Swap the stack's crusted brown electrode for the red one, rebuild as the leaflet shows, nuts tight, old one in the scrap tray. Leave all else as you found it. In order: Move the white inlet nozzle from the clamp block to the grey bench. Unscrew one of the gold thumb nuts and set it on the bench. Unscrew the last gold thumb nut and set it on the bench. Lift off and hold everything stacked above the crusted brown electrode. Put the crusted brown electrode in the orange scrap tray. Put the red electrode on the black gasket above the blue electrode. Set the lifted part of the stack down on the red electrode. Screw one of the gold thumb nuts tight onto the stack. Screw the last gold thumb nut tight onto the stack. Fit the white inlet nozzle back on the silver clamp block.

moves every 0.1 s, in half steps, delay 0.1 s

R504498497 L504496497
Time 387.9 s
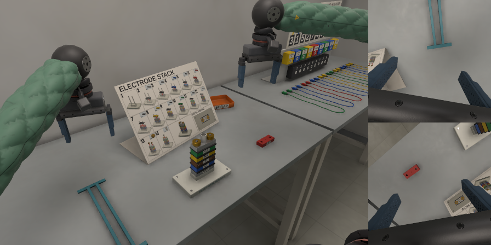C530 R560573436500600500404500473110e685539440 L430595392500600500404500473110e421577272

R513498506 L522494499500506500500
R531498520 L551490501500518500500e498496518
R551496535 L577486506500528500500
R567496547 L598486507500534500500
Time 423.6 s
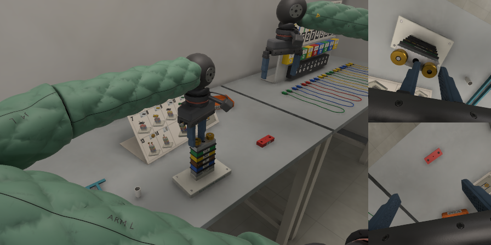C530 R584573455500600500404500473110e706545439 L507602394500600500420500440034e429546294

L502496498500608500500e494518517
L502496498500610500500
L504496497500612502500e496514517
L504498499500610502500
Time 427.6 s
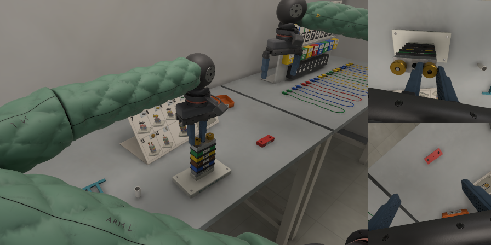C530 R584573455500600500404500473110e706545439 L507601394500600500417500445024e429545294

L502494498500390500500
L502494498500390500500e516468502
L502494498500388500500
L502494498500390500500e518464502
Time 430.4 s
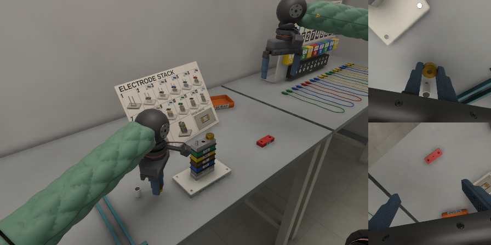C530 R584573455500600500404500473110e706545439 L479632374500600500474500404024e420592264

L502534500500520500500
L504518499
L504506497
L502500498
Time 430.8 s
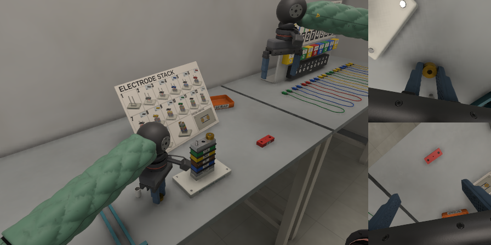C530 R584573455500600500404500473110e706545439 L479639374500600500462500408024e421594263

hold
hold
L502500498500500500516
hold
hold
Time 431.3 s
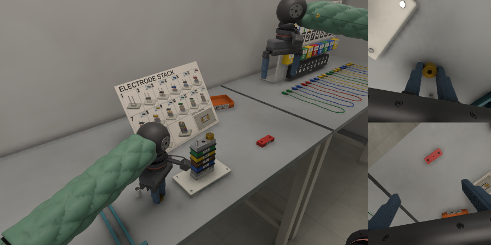C530 R584573455500600500404500473110e706545439 L479639374500600500461500408025e421594263

hold
hold
hold
hold
L502480500500516502500
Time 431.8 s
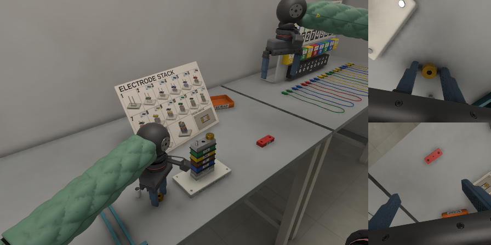C530 R584573455500600500404500473110e706545439 L479640374500600500461500408040e421595263

L502460500500532502500
L502446500500538500500
L504438497500538500500
L504422499500538500500
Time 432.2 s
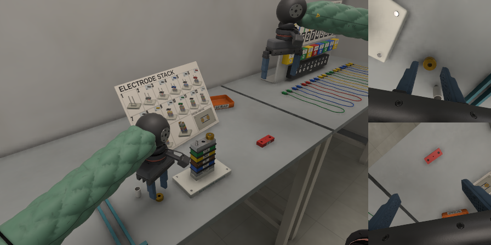C530 R584573455500600500404500473110e706545439 L479631375500600500441500419040e421593264

L506408501500538500500
L513402506500538500500
L524406513498538500500
L537414523498538500500
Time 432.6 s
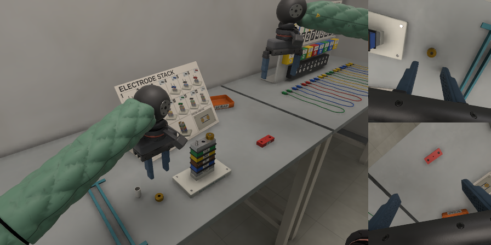C530 R584573455500600500404500473110e706545439 L480612376500600501421500439040e420587267

L551424532500538500500
L564438542500538500500
L573456547500536500500
L579470550500538500500
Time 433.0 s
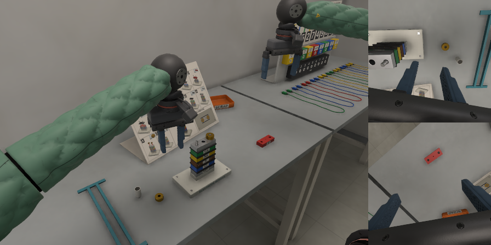C530 R584573455500600500404500473110e706545439 L492598384500600500407500464040e421571281

L582484552500538500500e522430592
L582492554500538500500e527434593
L582496552502538500500e529446593
L570508543502538498500e523468582
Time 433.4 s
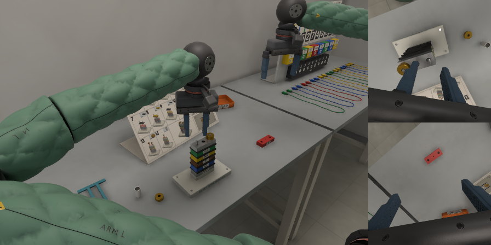C530 R584573455500600500404500473110e706545439 L509595396499600499400499492040e426556300

L555520535500538498500e518482570
L529524518500538500500e508500543
L510522503502534500500e501512520
L502518498502522500500
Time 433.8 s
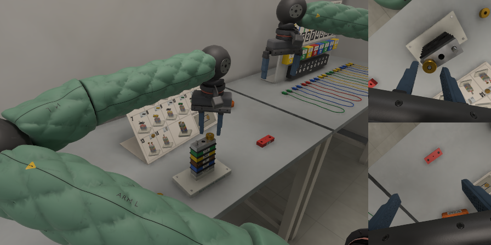C530 R584573455500600500404500473110e706545439 L518600402500600499402500521040e430551313

L502514498
L504508497
hold
hold
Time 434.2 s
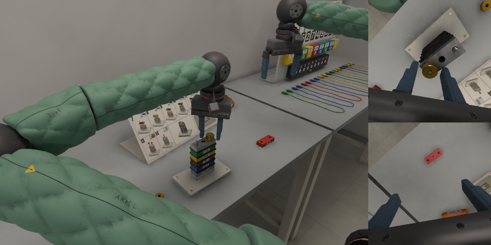C530 R584573455500600500404500473110e706545439 L518603402500600500404500527040e429553313

hold
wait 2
L502496500
L502496500500500500460
hold
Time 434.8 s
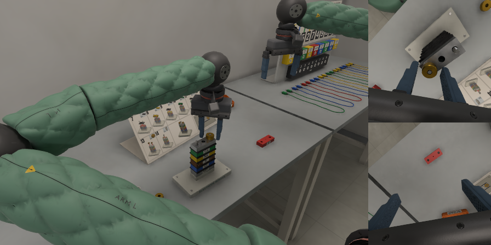C530 R584573455500600500404500473110e706545439 L518603402500600500404500527040e429553313

hold
hold
L502498498500492500500
L502498498500458500500
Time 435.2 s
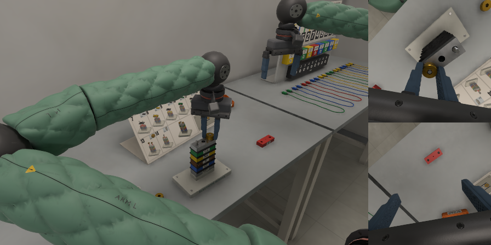C530 R584573455500600500404500473110e706545439 L518603402500600500404500527025e429553313

L502498500500422500500e507486505
L502498500500408500500
L502498500500402500500e508480501
L502498500500404500500
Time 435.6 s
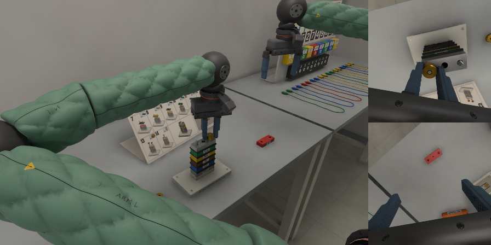C530 R584573454500600500404500473110e706545439 L518603402500600500405500470024e430551312

L502498500500404500500
L502498500500400500500e508478501
L502498500500402502500
L502498500500404502500e510476503
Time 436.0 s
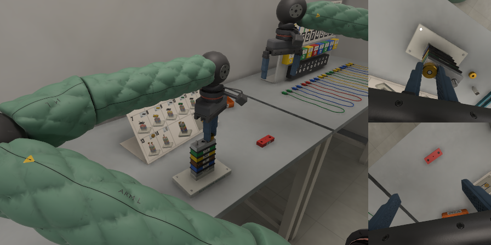C530 R584573455500600500404500473110e706545439 L518603402500600500450500413024e431546311

L502498500500404500500
L502498500500404500500e512476500
L502498500500410500500
L502498500500434502500
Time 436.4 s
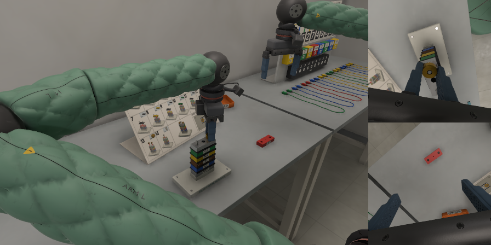C530 R584573455500600500404500473110e706545439 L518603402500600500528500404024e434540308

L502498500500464502500
L502498500500478500500
L502498500500480500500
L502498500500482500500
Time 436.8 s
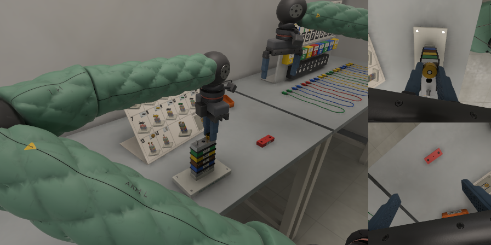C530 R584573455500600500404500473110e706545439 L518603402500600500547500412024e434539308

L502498500500482500500e505490507
L502498500500482500500e514472502
L502498500500480500500e529444494
L504498499500482500500e553410487
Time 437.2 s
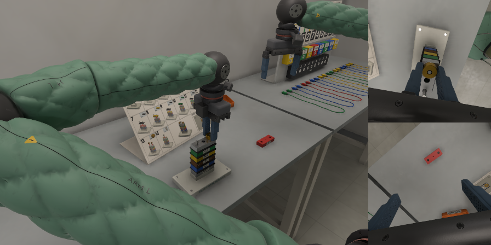C530 R584573454500600500404500473110e706545439 L518603402501600500561500421024e437532306

L502498500500484502500e566394483
L502498498500490502500e546432494
hold
hold
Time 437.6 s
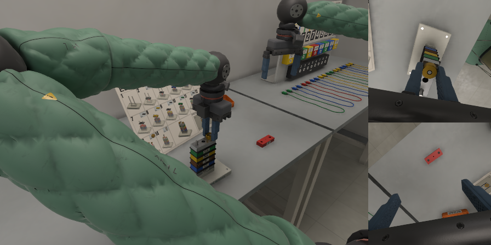C530 R584573455500600500404500473110e706545439 L518603402500600500567500426024e446518302

hold
L502496498500500500510
hold
hold
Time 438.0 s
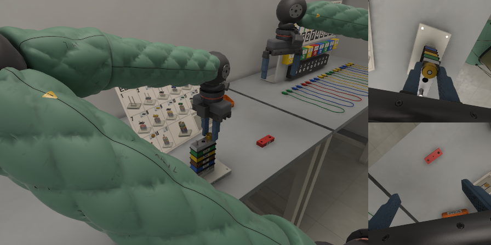C530 R584573455500600500404500473110e706545439 L518603402500600500568500426034e446518302

hold
L504498499500512502500
L502498500500550502500
L502496500500590500500e477538521
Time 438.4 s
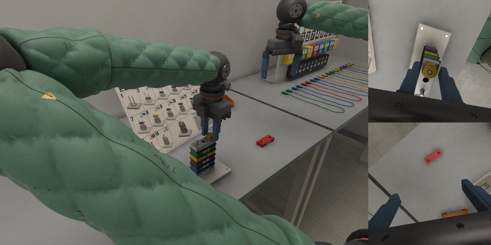C530 R584573454500600500404500473110e706545439 L518603402500600500561500421034e446518302

L502498498500606498500
L502498498500608500500e477542523
L502498498500608500500
L504496497500610500500e483536522
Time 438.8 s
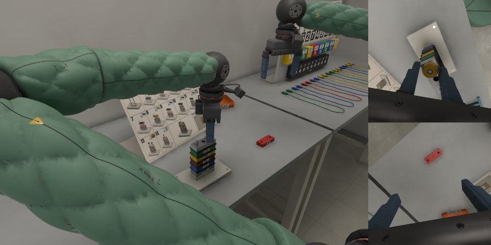C530 R584573455500600500404500473110e706545439 L518603402500600500486500401034e440527304

L504496499500608500500
L504496499500610500500e485532522
L502498498500606500500
L502498498500610500500e489530520
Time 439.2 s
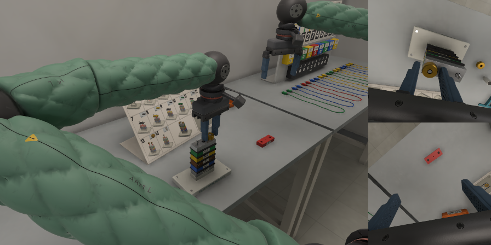C530 R584573455500600500404500473110e706545439 L518602402500600500418500443034e436535307

L502498498500610500500
L504496499500608502500e491526521
L504498499500608500500e492522519
L504498497500610500500
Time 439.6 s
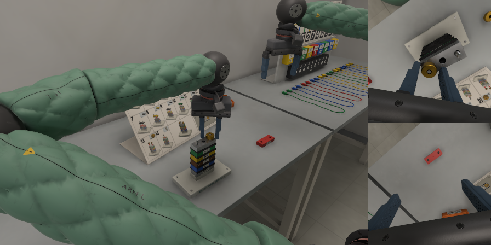C530 R584573455500600500404500473110e706545439 L518602402500600500402500521034e433542309

L502496498500608500500e492526517
L502498498500608500500
L502498498500608500500e494522519
L504498499500610500500
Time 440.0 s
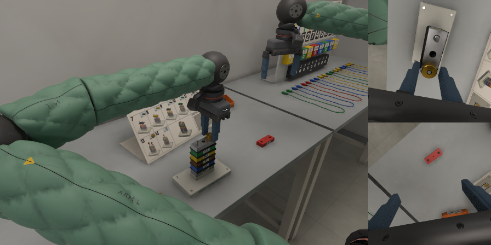C530 R584573455500600500404500473110e706545439 L518603402500600500449500586034e431547311

L504496499500610502500e494520517
L502498498500608500500
L502496498500608500500e496520513
L502498498500608500500
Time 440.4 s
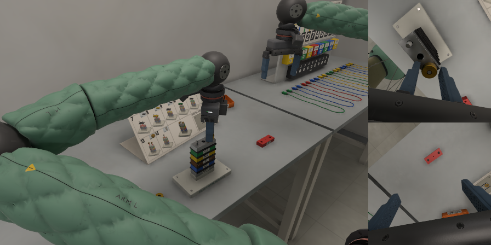C530 R584573455500600500404500473110e706545439 L518603402500600500529500596034e429552313

L504496497500608500500e496518515
L504498499500610500500
L504496499502610500500e496520515
L502498498500606500500
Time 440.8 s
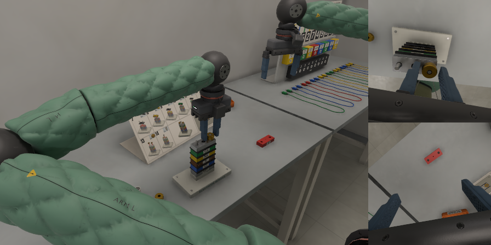C530 R584573455500600500404500473110e706545439 L518603402500600500590500544034e428556314

L502496498500608500500e498518514
L502498500500600500500
L504498499500558500500
L504498497
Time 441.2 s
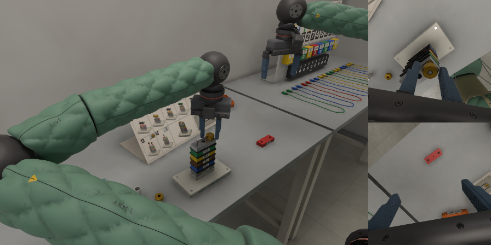C530 R584573455500600500404500473110e706545439 L518603402500600500596500471034e427560316

hold
L502496498500500500466
hold
hold
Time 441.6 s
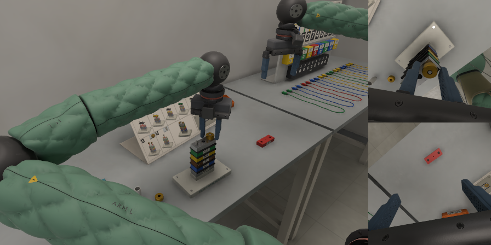C530 R584573455500600500404500473110e706545439 L518603402500600500595500468032e427560316

hold
L502496500500488500500
L502496500500450500500e504488503
L502496500500410502500
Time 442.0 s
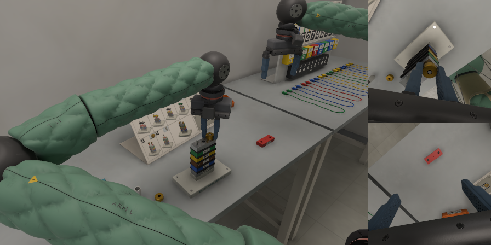C530 R584573455500600500404500473110e706545439 L518603402500600500597500476024e427560316

L502496500500394502500e506482503
L502496500500390500500
L502496500500390502500e506478499
L502496500500390502500
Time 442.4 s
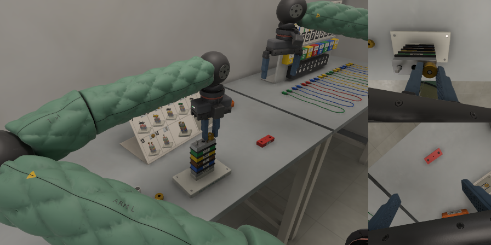C530 R584573455500600500404500473110e706545439 L518603402500600500585500552024e428557315

L502496500500392502500e506482501
L502496500500390500500e508480501
L502496500500392500500
L502496500500390502500e508478503
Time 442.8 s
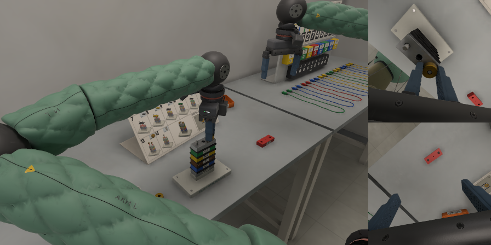C530 R584573455500600500404500473110e706545439 L518603402500600500520500598024e429552313

L502496500500390502500
L502496500500390500500e510476501
L502496500500390500500
L502496498500390500500e512474500
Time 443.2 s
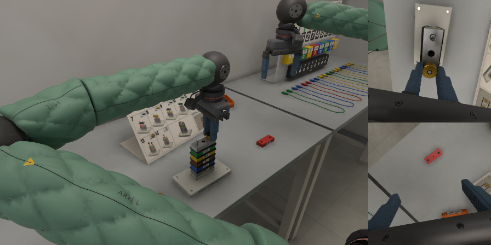C530 R584573455500600500404500473110e706545439 L518602402500600500442500581024e431548311

L502496500500388500500
L502496498500392500500e512474500
L502496500500392500500
L502496500500390500500e514470500
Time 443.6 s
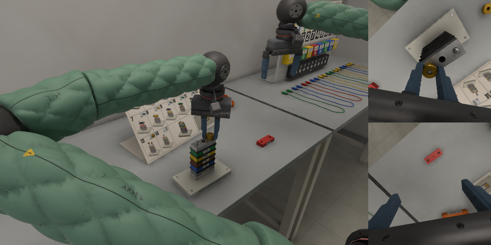C530 R584573455500600500404500473110e706545439 L518602402500600500401500511024e432542309

L502496500500392500500
L502496498500392500500e516470500
L502496498500390500500
L502496500500390500500e520464499
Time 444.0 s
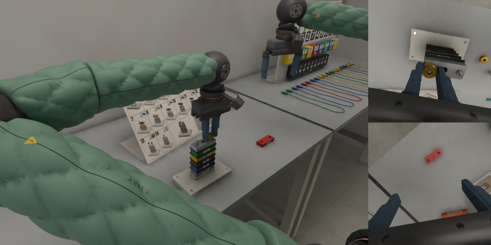C530 R584573455500600500404500473110e706545439 L518602402500600500431500427024e436535307

L502496500500392500500
L502496500500392500500e522462501
L502496500500390500500
L502496500500392500500e528458500
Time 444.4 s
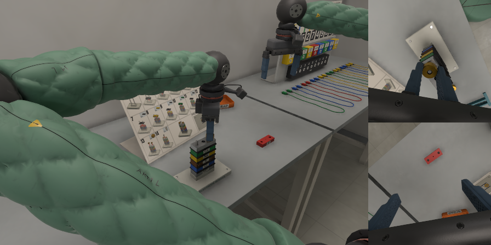C530 R584573454500600500404500473110e706545439 L518602402500600500496500400024e439528305

L502496500500390500500
L502496500500402502500e531456502
L502496500500442502500
hold
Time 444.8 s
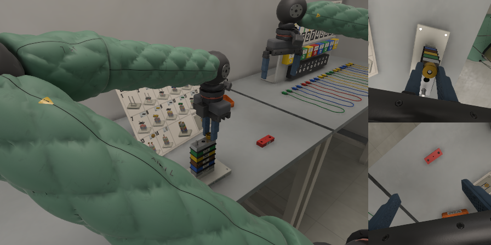C530 R584573455500600500404500473110e706545439 L518602402500600500565500424024e445520302

hold
hold
L502496500500500500510
hold
hold
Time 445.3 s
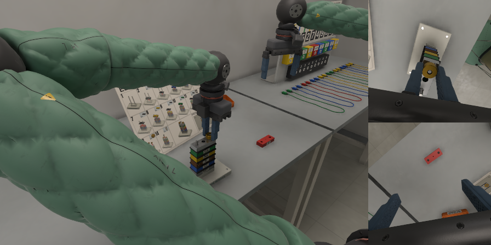C530 R584573455500600500404500473110e706545439 L518602402500600500568500427028e445518302

hold
L504498497500512502500
L502498498500552502500
L502496498500590500500e477538521
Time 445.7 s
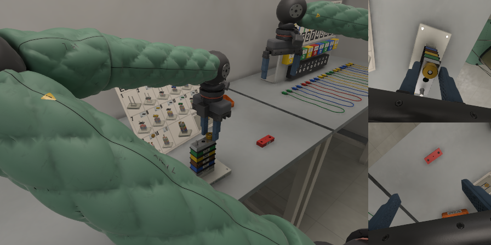C530 R584573455500600500404500473110e706545439 L518602402500600500565500424034e445519302

L502498498500604498500
L502498498500610500500e477542523
L502498498500610500500
L506496497500610500500e483536522
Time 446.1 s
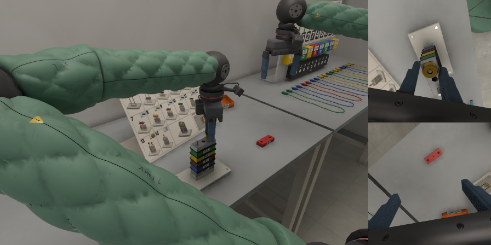C530 R584573455500600500404500473110e706545439 L518602402500600500497500400034e440528304

L504496499500608500500
L504496499500608500500e487532522
L502498498500608500500
L502498498500610500500e489528520
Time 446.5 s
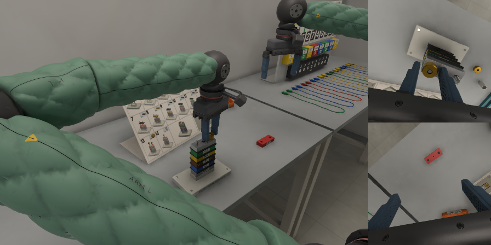C530 R584573455500600500404500473110e706545439 L518602402500600500425500434034e436535307

L502498498500610500500
L504496499500608502500e491524521
L502498500500608502500
L504498497500610500500e492526517
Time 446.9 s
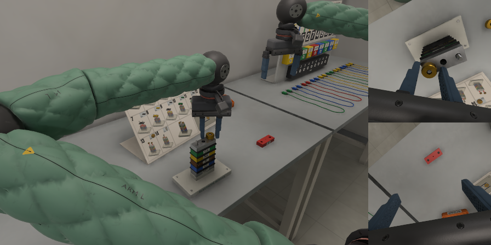C530 R584573455500600500404500473110e706545439 L518602402500600500401500510034e433542309

L502498498500610500500
L502496498500610500500e494522517
L502498500500610500500
L504496499500610500500e496520519
